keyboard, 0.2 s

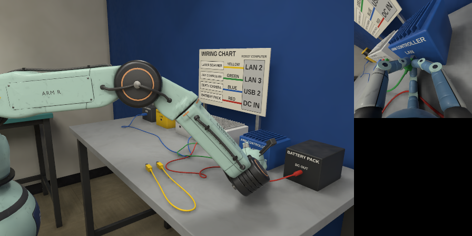R 250 340 828, 29 18 94, 31 91 -27, 6, tips 0 -14 146, 4 2 144, -12 8 146. Base. Camera 381, 0 24 97, 100 0 0

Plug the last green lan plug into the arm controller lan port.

> d2 f1 w2 x6 thumb 0 3 -2 index -3 -2 -3 middle 3 -2 -2
